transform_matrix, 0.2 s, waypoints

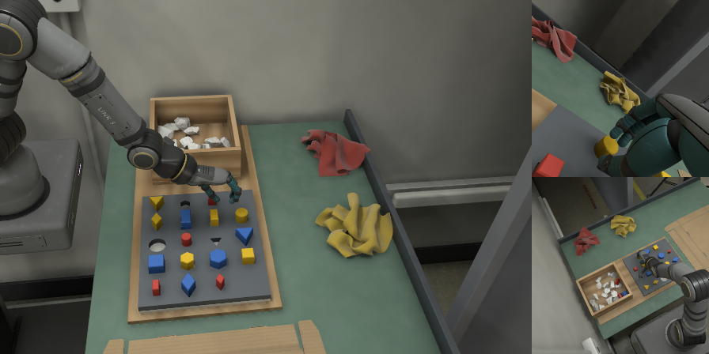R 499 -39 90, 26 8 -96, 95 -20 24, 21, tips 13 23 105, 18 56 105, 3 56 105. Base. Camera 421 -851 897, 15 72 -67, 99 -16 5
matrix: 0.170 0.950 0.260 0.499 0.978 -0.196 0.076 -0.039 0.123 0.241 -0.963 0.090; gripper: 0.021; thumb: 0.013 0.023 0.105; index: 0.018 0.056 0.105; middle: 0.003 0.056 0.105
base: 0.000 0.000 0.000

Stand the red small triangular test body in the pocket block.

matrix: 0.058 0.967 0.249 0.510 0.997 -0.042 -0.069 0.006 -0.057 0.252 -0.966 0.096; thumb: 0.012 0.023 0.104
